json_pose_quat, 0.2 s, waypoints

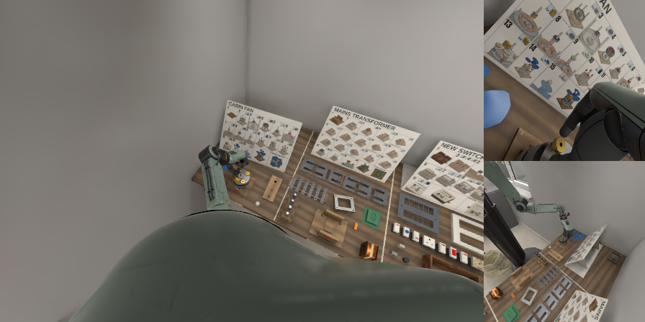R 606 -162 106, -22 -18 -96, 56 -83 2, 16, tips 18 31 149, 21 80 150, 8 52 88, -13 49 79. Base. Head -17 57. Camera 95 -20 1001, 52 -16 -84, -30 -95 0
{"arm": {"position": [0.606, -0.162, 0.106], "rotation": [0.053, 0.946, 0.290, -0.131], "gripper": 0.016, "thumb": [0.018, 0.031, 0.149], "index": [0.021, 0.080, 0.150], "middle": [0.008, 0.052, 0.088], "ring": [-0.013, 0.049, 0.079]}, "base": [0.000, 0.000, 0.000], "head": [-0.302, 1.001]}

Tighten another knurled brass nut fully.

{"arm": {"position": [0.606, -0.163, 0.104], "rotation": [0.070, 0.907, 0.397, -0.120], "gripper": 0.013, "thumb": [0.019, 0.034, 0.149], "index": [0.021, 0.076, 0.150], "middle": [0.008, 0.052, 0.089], "ring": [-0.013, 0.048, 0.080]}}
